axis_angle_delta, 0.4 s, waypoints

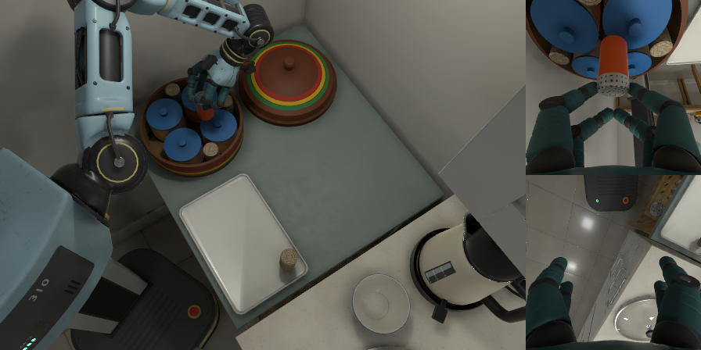R 347 16 1099, 0 0 -100, 0 100 0, 112, tips 19 -66 131, 19 66 131, -19 66 131, -19 -66 131. L -12 513 1030, -35 -57 -75, 85 -53 0, 32, tips 18 23 130, 19 -24 131, -19 -6 126, -19 8 126. Base. Camera 423 141 1898, -21 31 -93, 83 56 0

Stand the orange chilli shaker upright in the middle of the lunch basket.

right position: 0.1 0.0 0.0; rotation: 0.65 -0.76 -0.01 0.1
left position: -3.1 -2.6 0.0; rotation: -0.05 -0.02 1.00 7.8; gripper: 1.7; thumb: 0.0 -1.3 -0.4; index: 0.0 2.1 -0.7; middle: 0.0 0.2 -0.1; ring: 0.0 -0.2 -0.2
base: 0.0 0.0 0.0
